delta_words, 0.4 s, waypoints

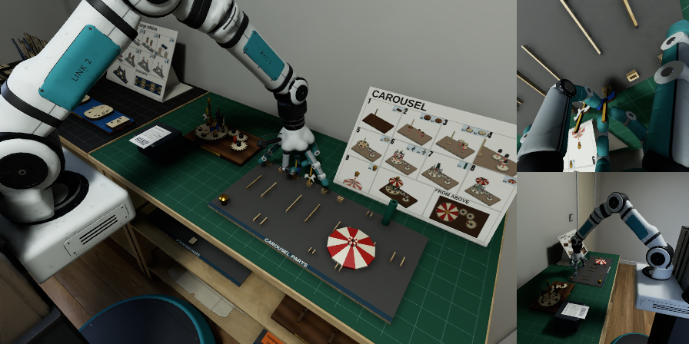R 126 589 714, 16 99 -4, 62 -7 78, 20, tips 0 -18 133, 113 -37 129, 11 14 133, -10 15 133, -112 -36 129. Base. Camera 644, 1 65 76, 100 -1 0

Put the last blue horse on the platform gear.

R down 2 tipaway 0 close 3t500502500i499500501m498498500r501498500l500500500 B500500500
